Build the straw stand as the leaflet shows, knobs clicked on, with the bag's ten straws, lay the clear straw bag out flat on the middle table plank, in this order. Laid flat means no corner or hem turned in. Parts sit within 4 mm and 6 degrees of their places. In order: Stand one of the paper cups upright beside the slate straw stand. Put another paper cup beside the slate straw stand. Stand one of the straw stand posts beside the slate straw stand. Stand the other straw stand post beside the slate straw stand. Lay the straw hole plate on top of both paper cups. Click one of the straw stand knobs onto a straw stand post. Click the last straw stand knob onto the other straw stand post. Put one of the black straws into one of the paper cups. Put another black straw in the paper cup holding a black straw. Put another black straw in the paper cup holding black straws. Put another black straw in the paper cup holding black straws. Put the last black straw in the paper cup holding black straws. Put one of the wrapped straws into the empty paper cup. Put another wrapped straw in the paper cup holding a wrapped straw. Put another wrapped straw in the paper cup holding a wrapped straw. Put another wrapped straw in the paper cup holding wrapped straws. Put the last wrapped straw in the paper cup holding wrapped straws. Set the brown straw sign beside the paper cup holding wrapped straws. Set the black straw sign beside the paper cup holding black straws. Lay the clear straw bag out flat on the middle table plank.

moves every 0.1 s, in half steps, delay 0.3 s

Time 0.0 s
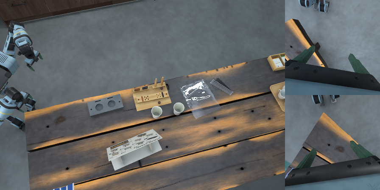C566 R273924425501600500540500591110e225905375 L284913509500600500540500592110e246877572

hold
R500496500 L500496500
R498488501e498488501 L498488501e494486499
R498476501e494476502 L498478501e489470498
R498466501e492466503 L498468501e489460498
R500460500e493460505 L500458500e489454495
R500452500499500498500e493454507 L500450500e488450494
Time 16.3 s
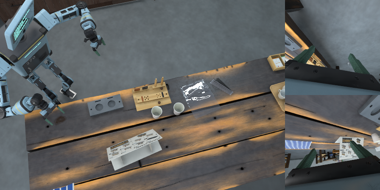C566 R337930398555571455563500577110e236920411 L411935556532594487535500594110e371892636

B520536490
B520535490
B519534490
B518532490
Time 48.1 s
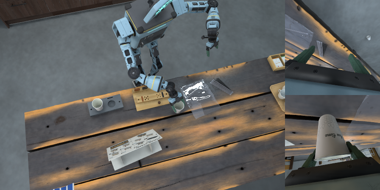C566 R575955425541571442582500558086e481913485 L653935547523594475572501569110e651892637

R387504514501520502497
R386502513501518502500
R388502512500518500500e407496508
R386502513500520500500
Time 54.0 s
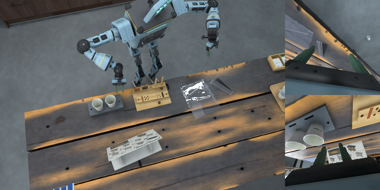C566 R451943457500582443599507510040e387871518 L653935547523594475572500569110e651892637

R607494536512476503500e571586434
R607494539512476503500e584576435
R605494540512476503500e593570441
R605494543514476502500
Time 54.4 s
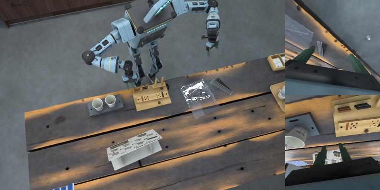C566 R477942465508588453595507531040e396891505 L652935547523594475572500569110e651892637

R603494544514476502500
R603496544512476503500
R601494545511476502500e607518460
R597496546511478502500e599498463
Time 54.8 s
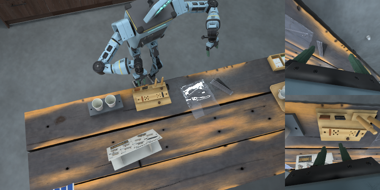C566 R500940474514592464588506548040e416906493 L653935547524594475572500569110e651892637

R577506538511480502500e577500477
R553516529508482501500
R527520517507488500500
R510518507504494499500
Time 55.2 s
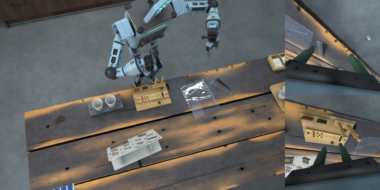C566 R521939484517595475578503563040e440911484 L653935547523594475572500569110e651892637

R502512503
R500506500500498500500
R500502500
hold
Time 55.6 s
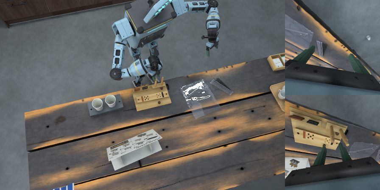C566 R529943489518597481572500570040e446913483 L653935547523594475572500569110e651892637

hold
R501512502
R502526503
R501540504
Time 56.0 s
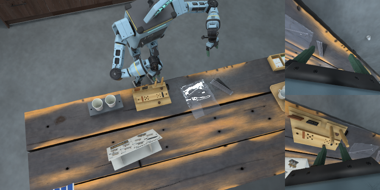C566 R529944489518597481571500570040e446913484 L653935547523594475572500569110e651892637

R500544503
R500536500
R500526500
hold
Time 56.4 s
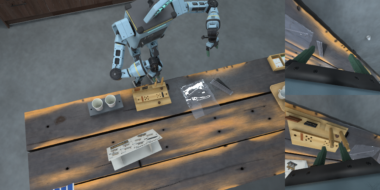C566 R529950489518597481571500570040e446916485 L653935547523594475572500569110e651892637

R500504500
hold
R500500500500500500467
hold
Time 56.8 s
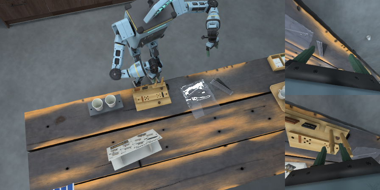C566 R529955489518597481571500570040e445918486 L653935547523594475572500569110e651892637

hold
hold
hold
hold
hold
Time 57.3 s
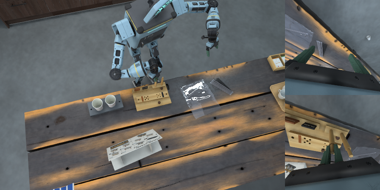C566 R529955489518597481571500570012e444918486 L653935547523594475572500569110e651892637

hold
Re502508506
Re506528515
R501500502e510546525
Re512552531
Re514550534
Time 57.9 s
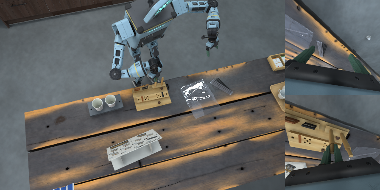C566 R529955489518596481571500570011e445919487 L653935547523594475572500569110e651892637

Re516548536
Re515540531
hold
hold
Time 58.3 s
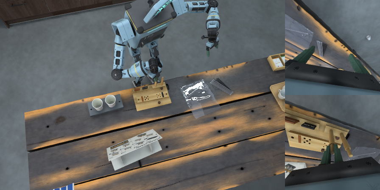C566 R529955489518597482571500570011e447929493 L653935547523594475572500569110e651892637

R501482494500502500500e505484487
R500458490500506500500e507464468
R496430488500512500500e508438453
R488416484500516500500e500420446
